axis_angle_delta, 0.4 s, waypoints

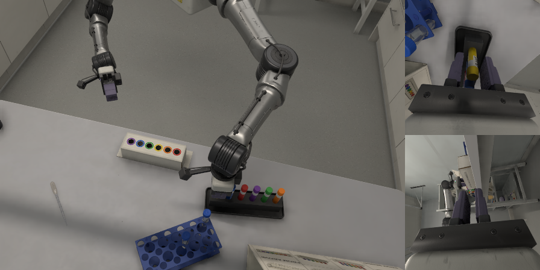R 464 172 -2, 40 92 -1, 0 -1 -100, 13. L 448 714 89, 0 0 -100, -71 -71 0, 32. Base. Camera 818 959 937, -43 -39 -81, -75 66 8

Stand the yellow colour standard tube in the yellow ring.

right position: 0.0 0.0 0.0; rotation: -0.12 0.30 0.95 0.2
left position: 0.0 0.1 -0.5; rotation: 0.65 0.05 0.76 0.6; gripper: 2.4
base: 0.0 0.0 0.0
